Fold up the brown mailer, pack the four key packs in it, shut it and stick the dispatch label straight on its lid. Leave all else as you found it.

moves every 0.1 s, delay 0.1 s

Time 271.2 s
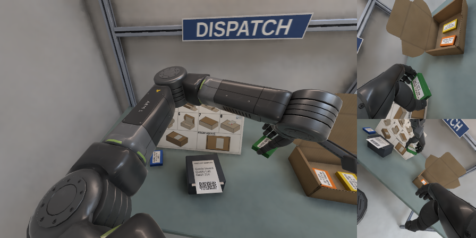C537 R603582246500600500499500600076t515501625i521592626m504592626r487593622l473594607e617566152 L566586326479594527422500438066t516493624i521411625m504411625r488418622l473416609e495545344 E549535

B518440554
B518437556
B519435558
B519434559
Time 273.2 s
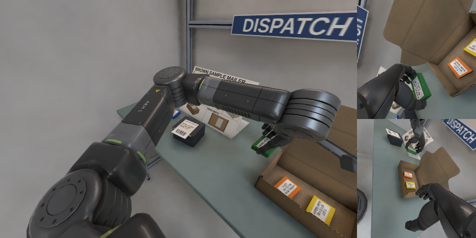C537 R603583246499600500499500600076t515501625i521592626m504592626r487593622l473594607e612567153 L565586326479594527422500438066t516492624i521411625m504411626r488419622l473416609e493545347 E549535

hold
Lt500477498m501509499r500499500
hold
hold
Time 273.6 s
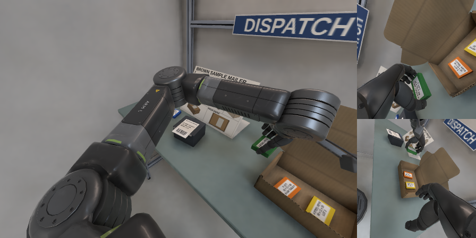C537 R603582246500600500499500600076t515501625i521592626m504592626r487593622l473594607e613566152 L566586326479594527422500438066t515493624i521411625m504411626r488419622l473416609e494545346 E549535

E498501
E481502
E451505
E416509
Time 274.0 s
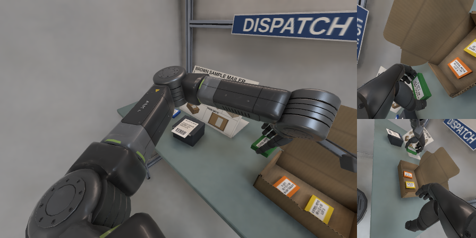C538 R603582248499600500497500600076t515501625i521592626m504592626r487593622l473594607e614566154 L564586327478594527423500437066t515493624i521412625m505411626r488418622l473416609e492545346 E548535

E386512
Lt502476498r500501500 E369514
E366514
E378513
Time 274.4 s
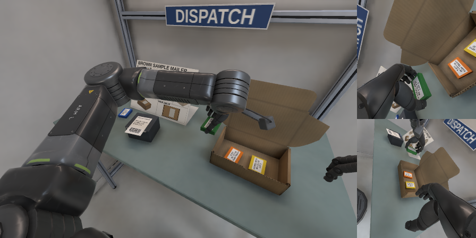C541 R582581294500600500450500587076t515501625i521592626m504592626r487593622l473594607e636565216 L510585345468594513462500408066t516493624i521411625m505411626r488419622l473416609e437544328 E520538

E405510
E442506
hold
hold
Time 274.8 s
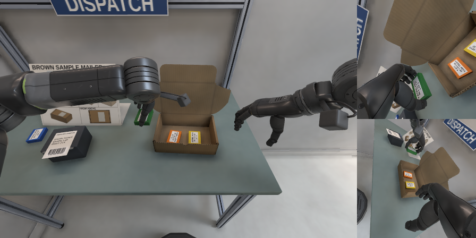C544 R551580320500600500421500561076t515501625i521592626m504592626r487593622l473594607e630564268 L465584340466594500499500400066t516493625i521411625m505411626r488419622l473416609e404543297 E497540

Lr500499500
hold
hold
hold
L510501500
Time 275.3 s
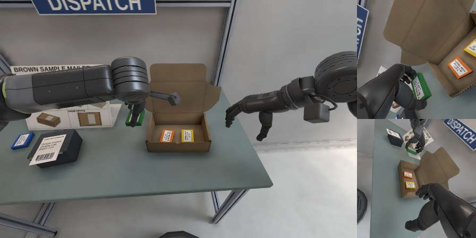C544 R549580321500600500420500560076t515501625i521592626m504592626r487593622l473594607e629564271 L463584340466594500501500400066t516493625i521411625m505411626r488418622l473416609e403543295 E496540

L523505502
L536509504e534491515
R501499500500501500500t500502500i500498500m500498500r500497500l500498501 L543511505e539488515
R507499506502507503500t500504500i500496500m500496500r500495500l500496502 L548511506
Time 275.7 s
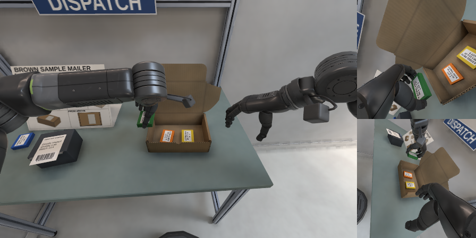C544 R549580321500600500420500560076t515501625i521592626m504592626r487593622l473594607e630564271 L474587342466594500501500400066t516493625i521411625m505411626r488418622l473416609e411542299 E496540

R513499512503513506500t500504500i500496500m500496500r500495500l500496502 L551513505m500509499r500501500
R515498515504516507500t500504500i500496500m500495500r500495500l500496501 L553513505
R516498516504517507500t500504500i500496500m500495500l500496500 L553514506
R515499516504517508500t500504500i500496500 L546520506e547510505
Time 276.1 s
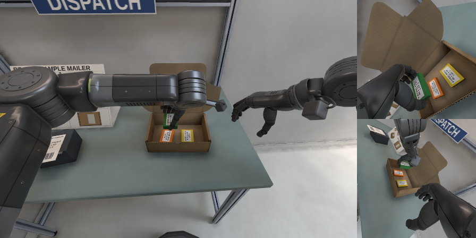C544 R554580326492600505433491574066t516506625i521587625m504587626r488586622l473587610e632563265 L496593345465594499502500400066t516493625i521411625m505411626r488419622l473416609e432543306 E496540

R515499516504517508500t500505500m500499499 L539528505
R514499516504517507500t499501500i500499500l499505499 L524535502
R513499517504516507500t499500500l499503499 L509536500e512533502
R512499518504517507500l499503499 L499532500e502532501
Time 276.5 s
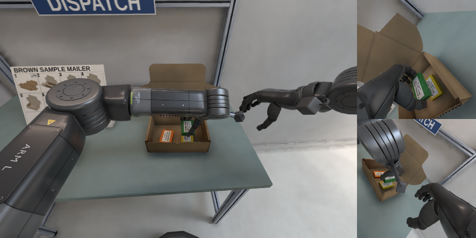C544 R561580336482597514458479588060t515509625i521584625m504585625r488585622l473586610e634561256 L510608347465594500502500400066t516493625i521411625m505411626r488419622l473416609e449553308 E496540

R510498518504517507500l500499500 L498523500r500499500e500526500
R509498518504517507500l499503499 L498513499e501518499
R507499518503517507500 L499509498t500482499i499512500m500506499e501514499
R504498519504517507500 L499502499500500500500t500494500i500504500m500502500e500507499
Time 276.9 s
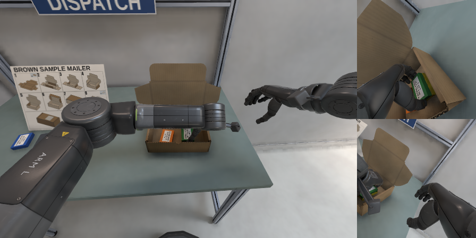C544 R565580343477595523480473594060t515509625i521584625m504585625r488585622l474583611e635561255 L510616347466594500502500400066t516493625i521411625m505411626r488418622l473416609e449561308 E496540

R502499521504517507500 Lt500501500i500499500m500499500e501503500
R500499522504517507500 Lt500501500i500499500m500499500r500499500l500498500
R500498522504517507500 L499499499t500501500i500498500m500498500r500498500l500497500
R499498522504517507500 L499495499t500502500i500498500m500497500r500497500
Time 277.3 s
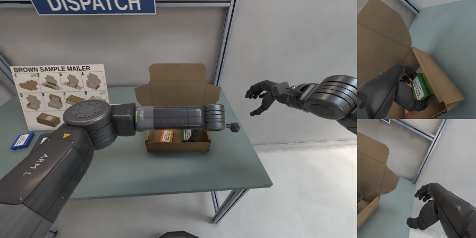C544 R566580353474590534507467594060t515509625i521584625m504585625r488585622l473583611e633564260 L510616347466594500502500400070t516495624i521410625m504409626r488418622l473414609e449563308 E496540

R499498522504517507500 L499490499t500507500i500495500m500494500r500493500l501497500
R499498521504517507500 L499483499t499507500i500495500r500487500l500493498
R499498521504517507500 L499476498t499503500i500499500m500499500r500491500
R498498521504516507500 L498466496t499505500i500495500m500496500r500490500l499491496
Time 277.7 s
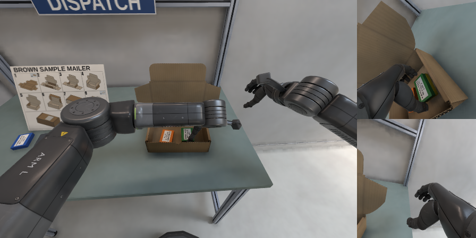C544 R566579364474585546537464586060t515509625i521584625m504585625r488585622l473583611e627572272 L510610347466594500502500400082t515502625i521405625m504404626r488406622l473407608e448560308 E496540

R498498522504517507500 L493459494t500507500m500493500r500491500l499491496e494470500
R498498522503517507500 L478462494500499499500e478464499
R498499522503517507500e481509524 L462469495500498498500i500497500e463467497
R498499522504516507500 L449480495500497497500e451476494
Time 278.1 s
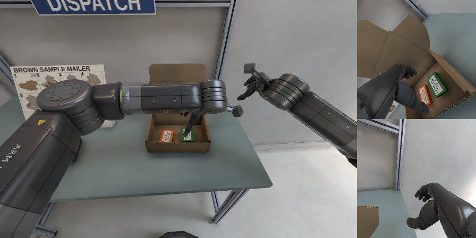C544 R566579373477580555558466574060t515509625i521584625m504585625r488585622l473583611e620577280 L504596345467594500502500400095t515509624i521400625m504397626r488397622l472398604e444550308 E496540

R498498519504515506500 L445488496500497497500e447488491
R499499511502510504500 L443493496500497497500e446496488
L445493496500498497500e447498484
L445493496500498497500e448499480
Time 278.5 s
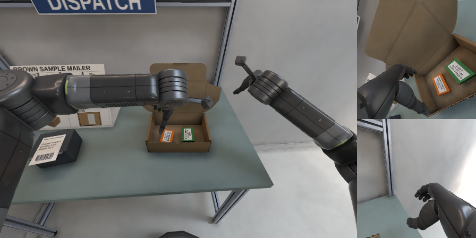C544 R566578380481577561572468562060t515509625i521584625m504585625r488585622l473583611e614579288 L482591343471596499506501400096t515509624i521398625m504397626r488397622l472398604e422543303 E496540

L444492496501497497500
R499499499 L443494496500497497500
L443495497500497497500
L443497498500497497500
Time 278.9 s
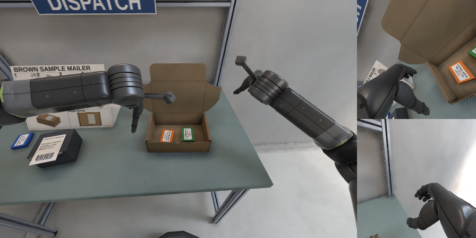C544 R566578380481576562572468562060t515509625i521584625m504585625r488585622l473583611e614580288 L458589342476597499510501400096t515509624i521398625m504397626r488397622l472398604e400544293 E496540

L443498498501497497500e459504463
L444498497501498497500e462509461
L444498497500498497500e466510460
L443500498500497497500
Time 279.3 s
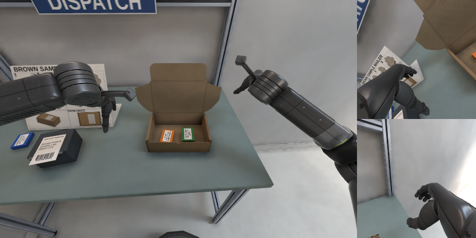C544 R566578381481576562572468562060t515509625i521584625m504585625r488585622l473583611e614580288 L435588341480598499513502401096t515509624i521398625m504397626r488397622l472398604e382547277 E496540

L444500498501497497500
L444500498501497498500
L444499498500497498500
L444499498500497497500
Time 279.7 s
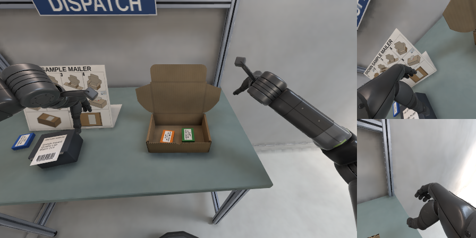C544 R566579381481577562572468562060t515509625i521584625m504585625r488585622l473583611e614580288 L411589341484599499518501402096t515509624i521398625m504397626r488397622l472398604e371552261 E496540

L444499498501498497500
L444500498501498497500
L445499498501497497500
L444499498501497497500
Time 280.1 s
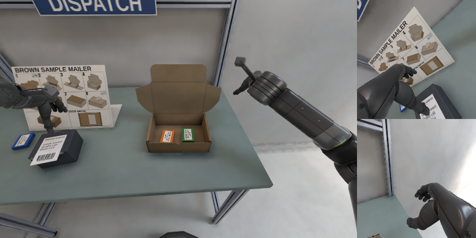C544 R566579381481577562572468562060t515509625i521584625m504585625r488585622l473583611e614580289 L385590340490599499522501402096t515509624i521398625m504397626r488397622l472398604e366554245 E496540

L444500498501497497500
L445503499501497497500
L446507500501497498500
L449514502501497498500
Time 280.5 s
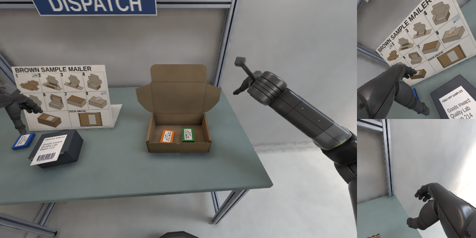C544 R566579381481577562572468562060t515509625i521584625m504585625r488585622l473583611e614580289 L361592340495600499526501403096t515509624i521398625m504397626r488397622l472398604e365555239 E496540

L451519504501497497500
L457522504501498497500e500500507
L463520504501498498500
L471515503
